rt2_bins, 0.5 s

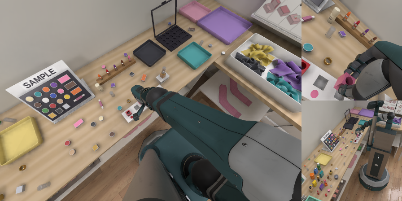R 56 414 93, -2 0 -100, 6 100 0, 20, tips 15 27 124, 21 61 126, 4 62 125. Base. Head 52 69. Camera -26 217 606, 23 28 -93, 78 -62 0

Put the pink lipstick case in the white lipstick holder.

0 118 129 124 131 129 132 241 128 128 128 128 128 128 128 128 128 128 128 128 128 128
